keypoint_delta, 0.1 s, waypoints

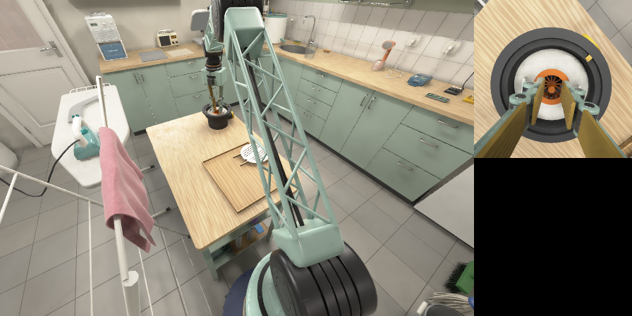R -127 567 1022, 0 100 0, 94 0 -34, 30. Camera 687, 0 71 71, 100 0 0

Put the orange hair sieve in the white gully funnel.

R501481497499500501499501501
